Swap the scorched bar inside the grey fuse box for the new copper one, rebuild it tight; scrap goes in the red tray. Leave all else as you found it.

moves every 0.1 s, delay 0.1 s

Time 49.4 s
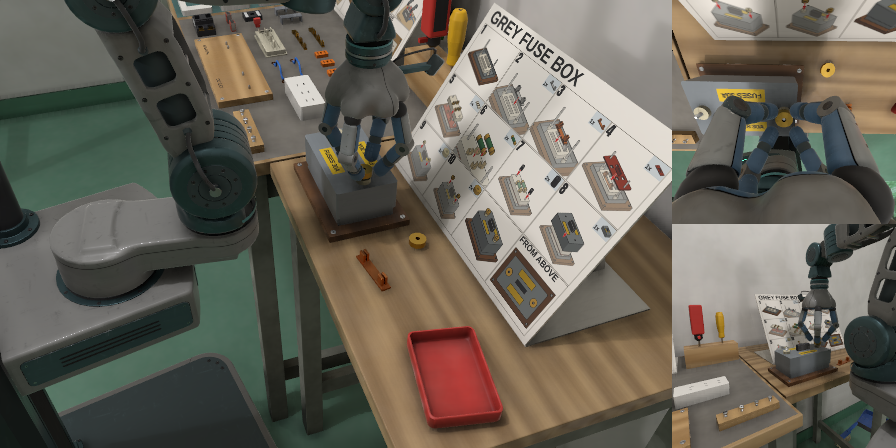C541 R508631436500600500438500422029t500476657i524500658m500524657r476500657e438559421

R499504500500536500500
hold
R500500500
hold
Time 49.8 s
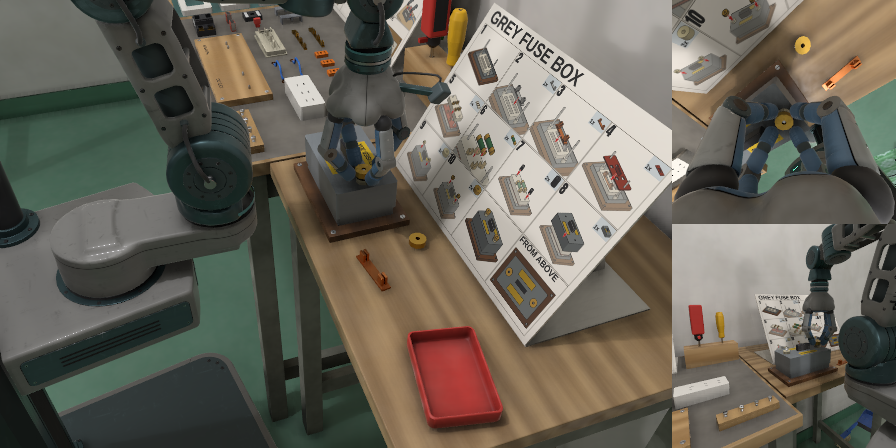C541 R507633436500600501411500455029t500476657i524500658m500524657r476500657e437559424

hold
hold
Rt500504500i495500500m500496500r505500500
R500500500500498500500
R500501500500488500500
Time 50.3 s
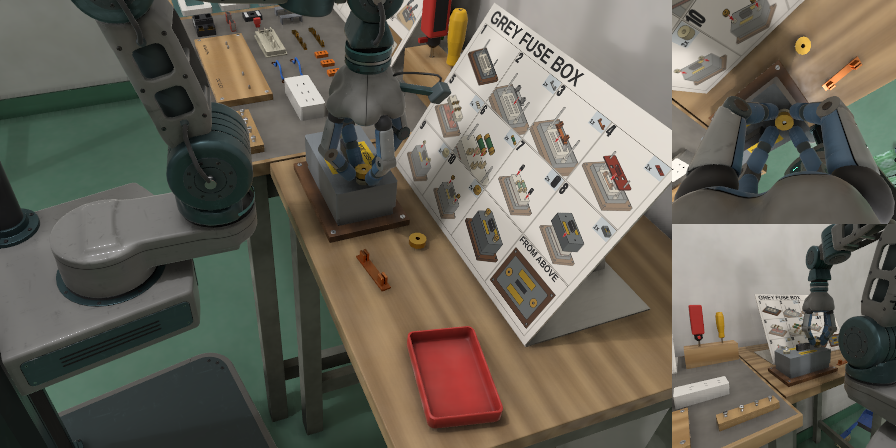C541 R508633436500600500412500453024t500479657i522500658m500522657r478500658e437559424

R500501500500476500500t500502499i495500498m500496498r504500498
R501500500500461500500t500506497i489500495m500490495r510500495e503500485
R501500500500449500500t500510495i483500491m500484492r516500491
R500499500500443500500i483500491m500484492r516500492
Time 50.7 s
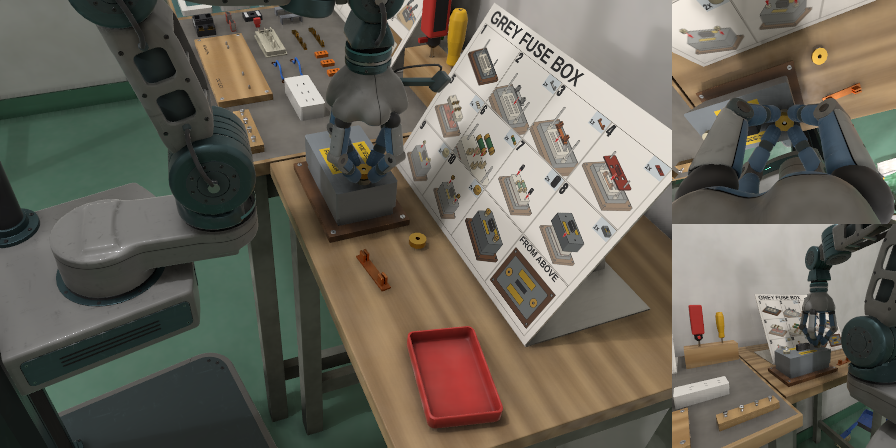C541 R508633436499600500447500415020t500481656i519500657m500520656r481500657e439559418

R500499500500441500500r516500492
R500499500501441500500
R501499500501441500500
R501499500500441500500e507498482
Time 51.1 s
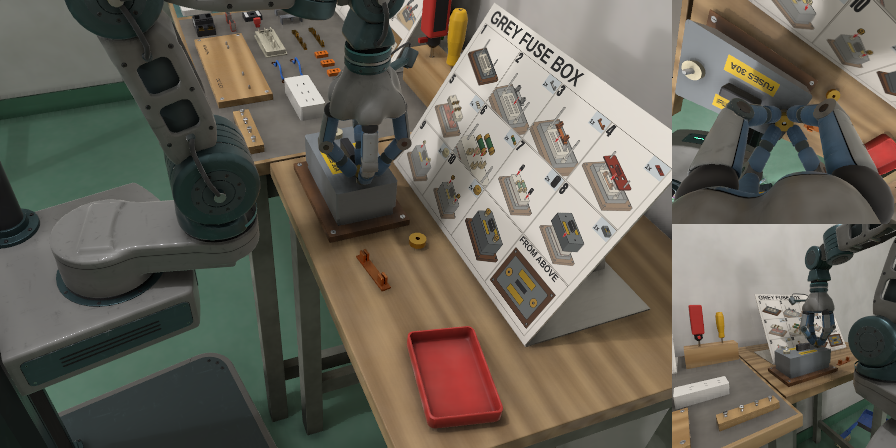C541 R508633436500600500519500402019t500481656i519500657m500519656r481500656e440559414

R501499500500442500500
R501499500501442500500
R501499500501441500500
R501499500500441500500
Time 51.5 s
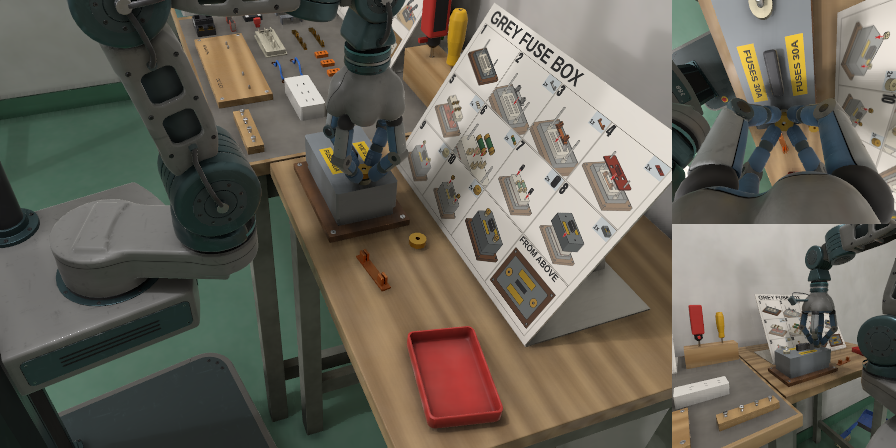C541 R508633436500600500587500450019t500481656i519500657m500519656r481500656e442558407

R501499500500442500500
R501499500500442500500
R501499500500441500500
R501499501500441500500
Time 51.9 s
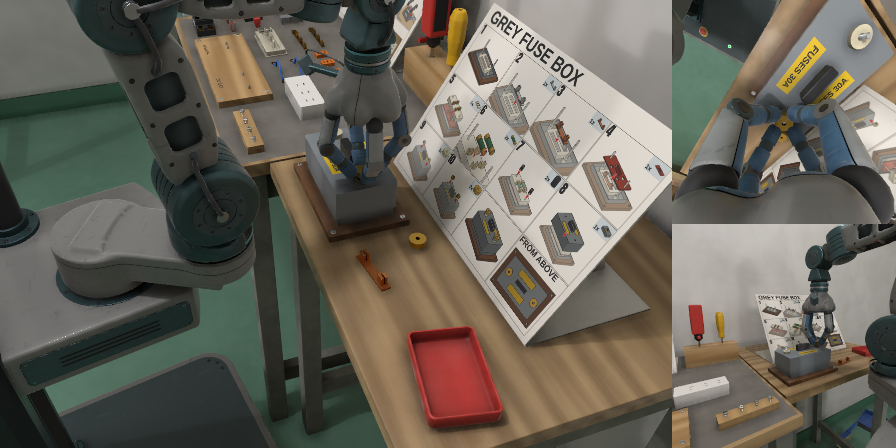C541 R508633436500600499595500533019t500481656i519500657m500519656r481500656e445557402

R501499501500441500500
R501499501500441500500
R500499501500441500500
R501499500500441500500
